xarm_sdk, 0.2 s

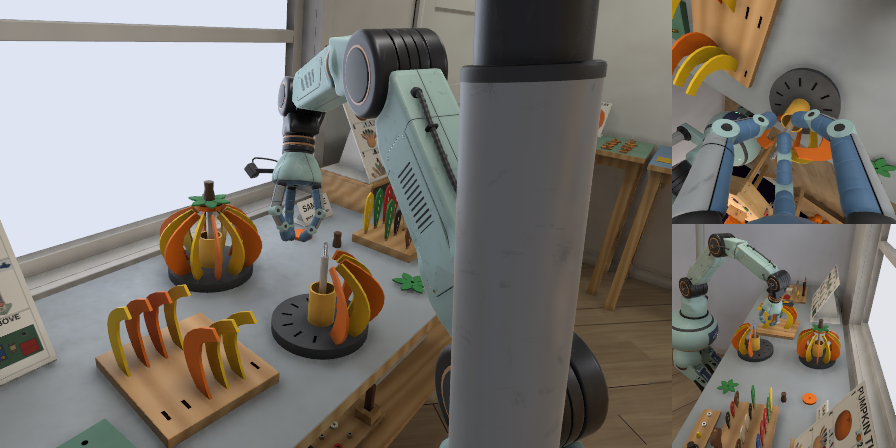R 442 -213 183, -25 31 -92, -13 -95 -28, 21, tips 0 -18 147, 16 9 146, -16 10 147. Base. Camera -90 413 564, 53 -75 -40, -80 -60 8
arm.set_servo_cartesian([441.9, -213.2, 183.4, -162.8, 16.0, -3.0])
arm.set_gripper_position(125)
arm.move_thumb(0.0, -18.3, 146.6)
arm.move_index(16.2, 8.9, 146.2)
arm.move_middle(-15.8, 9.6, 146.6)
base.move(0.0, 0.0, 0.0)

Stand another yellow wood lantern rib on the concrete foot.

arm.set_servo_cartesian([467.9, -157.1, 181.4, -162.8, 16.0, 11.0])
arm.set_gripper_position(123)
arm.move_thumb(0.0, -17.7, 147.1)
arm.move_index(16.4, 8.9, 146.2)
arm.move_middle(-15.8, 9.7, 146.6)
base.move(0.0, -0.1, 0.0)
